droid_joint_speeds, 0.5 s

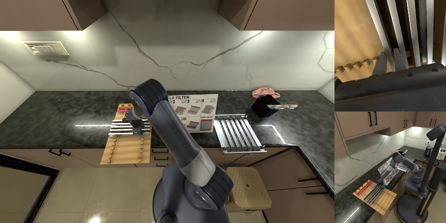R joints -46 58 80 0 41 -46, 407 354 43, 0 0 -100, 100 3 0, 19. Torso joints 575. Base. Head 0 52. Camera 17 155 786, 62 0 -78, 0 -100 0

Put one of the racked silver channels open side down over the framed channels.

[0.00, -0.02, 0.01, 0.00, 0.01, 0.00, 1.00, 0.000, 0.000, 0.000, 0.000, 0.00, 0.00]
